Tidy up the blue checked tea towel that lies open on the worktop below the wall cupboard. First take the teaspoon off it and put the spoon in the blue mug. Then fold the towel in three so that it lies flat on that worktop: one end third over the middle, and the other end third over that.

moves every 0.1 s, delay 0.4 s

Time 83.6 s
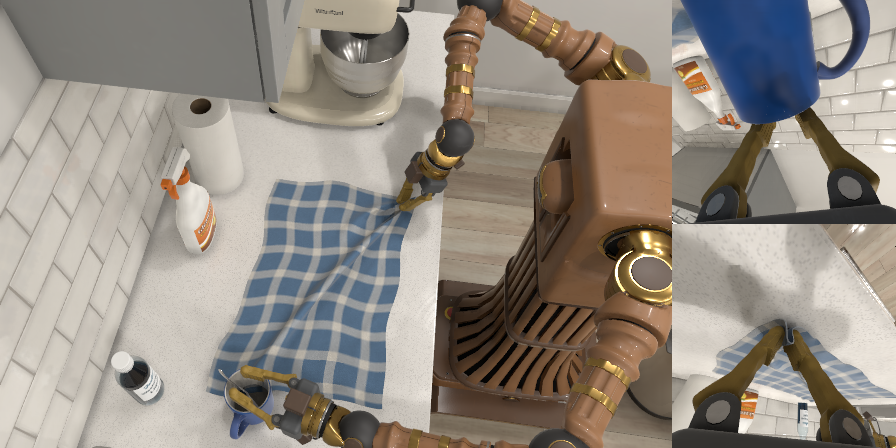C559 R540779424463593491527501404002e582700496 L462752318409505540460500408024e589733282

hold
hold
hold
hold
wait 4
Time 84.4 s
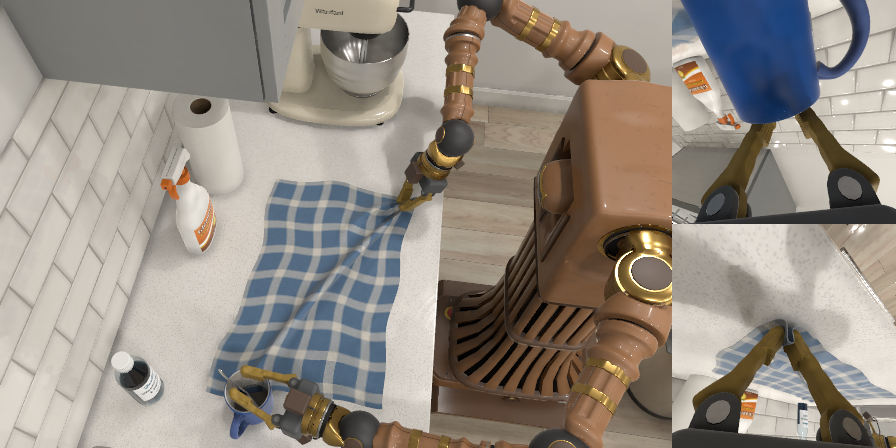C559 R540779423463593490527501404002e582700496 L462752318409505540460500408024e589733282

hold
hold
hold
hold
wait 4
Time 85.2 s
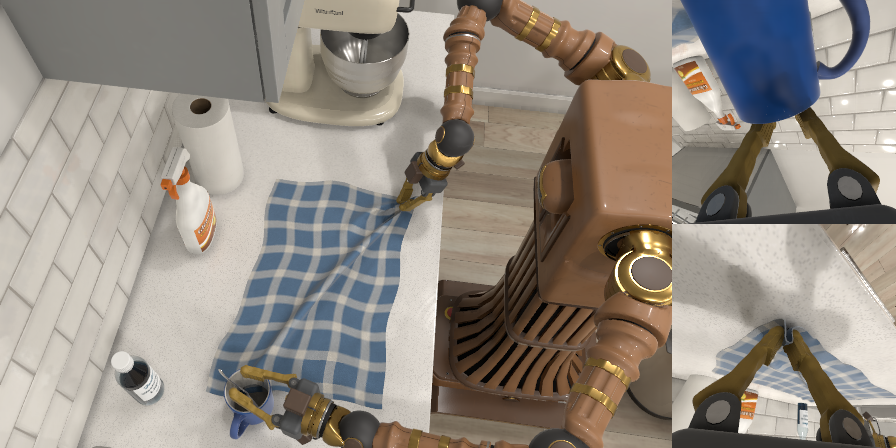C559 R540779424463593490527501404002e582700496 L462752318409505540460500408024e589733282

hold
R503499502
R503499504
R504499506
R505499507
R506499508
R506499508
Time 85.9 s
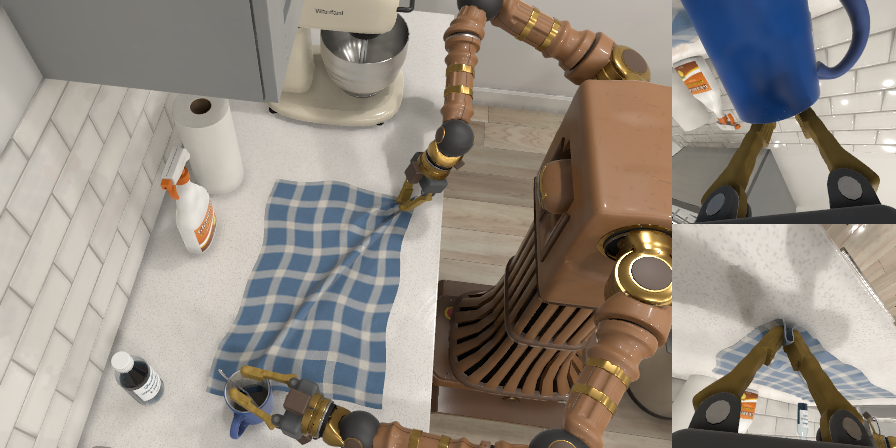C559 R541779424464593490527501404002e582700496 L462752318409505540460500408024e589733282

R506500508
R505500506
R504500504
hold
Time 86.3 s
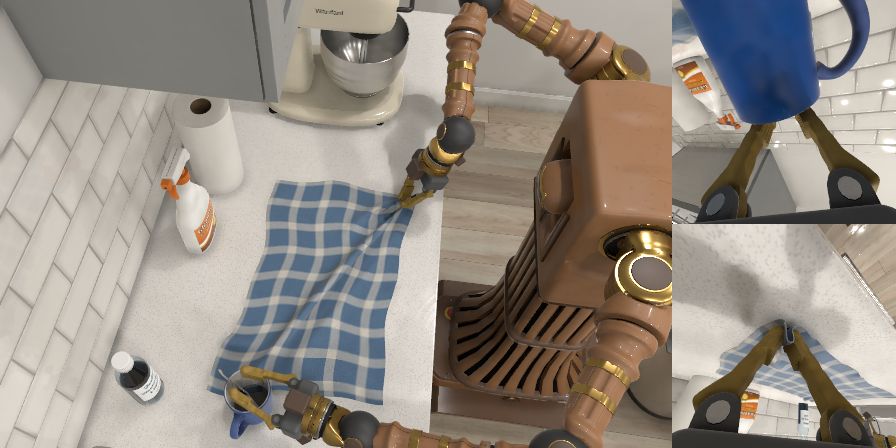C559 R541778426463593490527501404002e583700498 L462752318409505540460500408024e589733282

hold
hold
R502499500
hold
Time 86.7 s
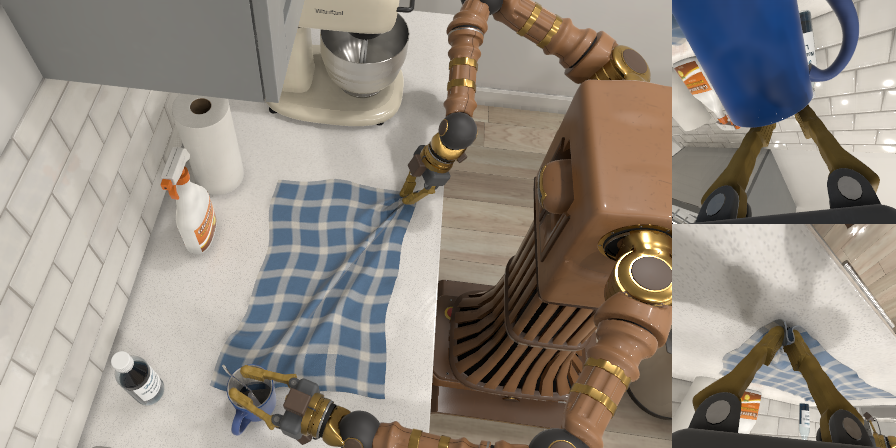C559 R543779428463593490527500404002e584699500 L462752318409505540460500408024e589733282

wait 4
L503499502500500500512
L502499504501500500522
L500499506501500501500
L497500508501500502500
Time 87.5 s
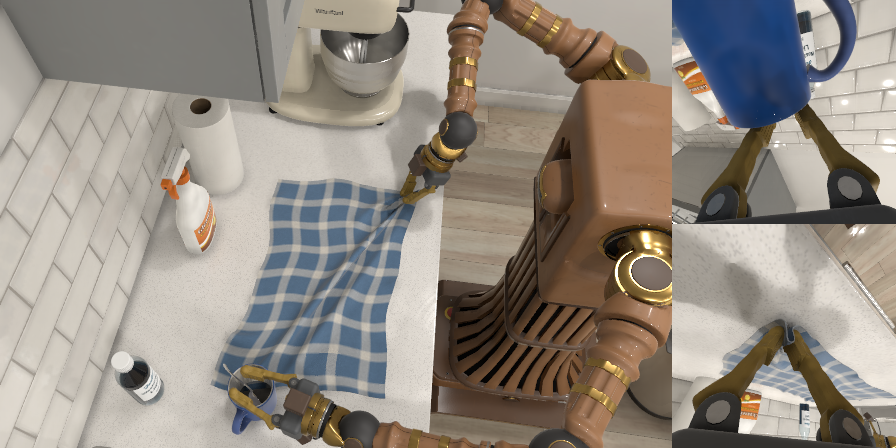C559 R543779428463593490527501404002e584699500 L462752318409505540460500408024e589733282

L495501510501500502500
L495502511501500503500
L497505508
L500507505
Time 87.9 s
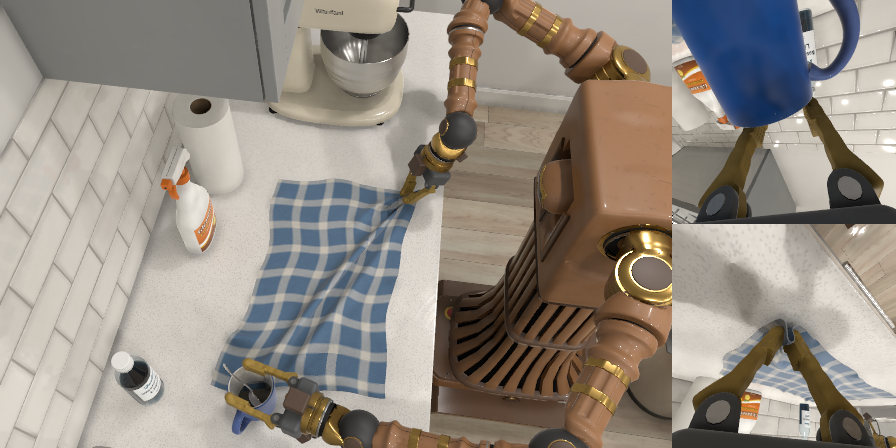C559 R543779428463593490527501404002e584699500 L461751319409505540460500409046e589733282

L503508503
L504506502
L504506502
L504505502
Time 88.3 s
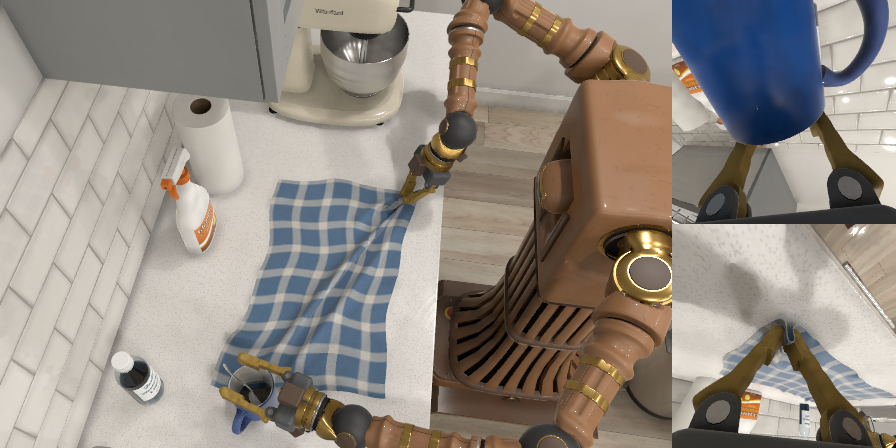C559 R543779428463593490527501404002e584699500 L459752322409502541459500409046e586735285

hold
hold
hold
L504504501
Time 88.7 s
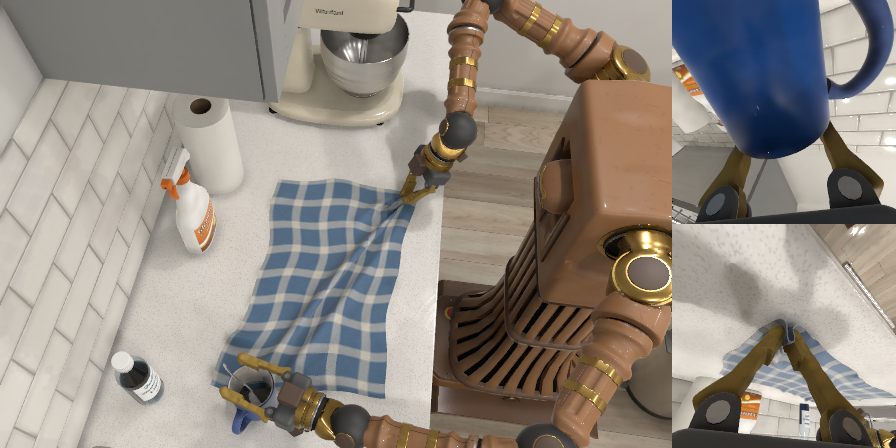C559 R543779428463593490527501404002e584699500 L459754322409502541459499409046e585737285

L504506501
L504507502
L503508502
L503509502
R502499501 L503510501
